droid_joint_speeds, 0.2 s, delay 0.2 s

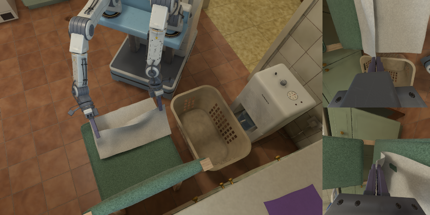R joints -9 73 73 -53 -43 -61, 950 57 581, 66 65 -38, -27 -27 -93, 3. L joints 6 35 125 -81 15 28, 697 291 597, 28 29 -92, -65 -65 -40, 2. Torso joints 429. Camera 1167 431 1606, -42 -12 -90, -36 93 4

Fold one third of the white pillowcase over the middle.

[0.03, 0.13, -0.03, -0.07, 0.08, -0.01, 1.00, -0.37, 0.57, 0.28, -1.25, 1.00, 1.75, 1.00, -0.001]
